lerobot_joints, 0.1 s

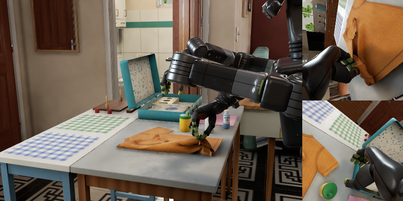R joints 101 51 -73 109 -116 88 -121, 555 -226 171, 0 0 -100, 100 -8 0, 52, tips 15 13 124, 21 80 125, 4 80 125, -13 81 122, -28 83 109. L joints 111 -3 -105 118 70 -115 103, 368 13 61, 3 56 -83, -100 6 0, 1, tips 16 -41 122, 21 -57 125, 4 -56 124, -12 -53 122, -28 -56 109. Torso joints 179. Base. Camera 97 1165 460, 37 -91 -22, -93 -37 -2
{"right_j1.pos": 100.5, "right_j2.pos": 51.3, "right_j3.pos": -72.7, "right_j4.pos": 108.7, "right_j5.pos": -116.3, "right_j6.pos": 88.1, "right_j7.pos": -121.1, "right_grip.pos": 54, "right_thumb_x.pos": 14.6, "right_thumb_y.pos": 13.4, "right_thumb_z.pos": 124.2, "right_index_x.pos": 21.4, "right_index_y.pos": 80.2, "right_index_z.pos": 125.1, "right_middle_x.pos": 3.7, "right_middle_y.pos": 79.9, "right_middle_z.pos": 125.4, "right_ring_x.pos": -12.8, "right_ring_y.pos": 81.0, "right_ring_z.pos": 121.6, "right_little_x.pos": -27.8, "right_little_y.pos": 82.6, "right_little_z.pos": 109.0, "left_j1.pos": 110.8, "left_j2.pos": -3.3, "left_j3.pos": -104.6, "left_j4.pos": 117.9, "left_j5.pos": 70.4, "left_j6.pos": -114.7, "left_j7.pos": 102.6, "left_grip.pos": 1, "left_thumb_x.pos": 15.5, "left_thumb_y.pos": -40.7, "left_thumb_z.pos": 122.2, "left_index_x.pos": 20.8, "left_index_y.pos": -57.2, "left_index_z.pos": 124.7, "left_middle_x.pos": 4.2, "left_middle_y.pos": -56.4, "left_middle_z.pos": 124.4, "left_ring_x.pos": -12.0, "left_ring_y.pos": -53.3, "left_ring_z.pos": 121.6, "left_little_x.pos": -27.9, "left_little_y.pos": -55.8, "left_little_z.pos": 109.1, "t1.pos": 178.8, "forward.pos": 0.0, "left.pos": 0.0, "turn_left.pos": 0.0}

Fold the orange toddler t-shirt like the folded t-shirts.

{"right_j1.pos": 100.6, "right_j2.pos": 51.3, "right_j3.pos": -72.7, "right_j4.pos": 108.7, "right_j5.pos": -116.2, "right_j6.pos": 88.2, "right_j7.pos": -121.2, "right_grip.pos": 54, "right_thumb_x.pos": 14.7, "right_thumb_y.pos": 13.6, "right_thumb_z.pos": 124.2, "right_index_x.pos": 21.4, "right_index_y.pos": 79.9, "right_index_z.pos": 125.1, "right_middle_x.pos": 3.7, "right_middle_y.pos": 79.6, "right_middle_z.pos": 125.4, "right_ring_x.pos": -12.8, "right_ring_y.pos": 80.3, "right_ring_z.pos": 121.7, "right_little_x.pos": -27.8, "right_little_y.pos": 82.8, "right_little_z.pos": 109.0, "left_j1.pos": 110.3, "left_j2.pos": -6.8, "left_j3.pos": -106.2, "left_j4.pos": 114.6, "left_j5.pos": 71.5, "left_j6.pos": -115.5, "left_j7.pos": 103.2, "left_grip.pos": 0, "left_thumb_x.pos": 16.4, "left_thumb_y.pos": -45.3, "left_thumb_z.pos": 120.5, "left_index_x.pos": 20.5, "left_index_y.pos": -53.9, "left_index_z.pos": 123.6, "left_middle_x.pos": 4.3, "left_middle_y.pos": -55.8, "left_middle_z.pos": 123.6, "left_ring_x.pos": -12.0, "left_ring_y.pos": -53.2, "left_ring_z.pos": 121.6, "left_little_x.pos": -27.9, "left_little_y.pos": -55.8, "left_little_z.pos": 109.1, "t1.pos": 178.6, "forward.pos": 0.0, "left.pos": -0.1, "turn_left.pos": 0.0}
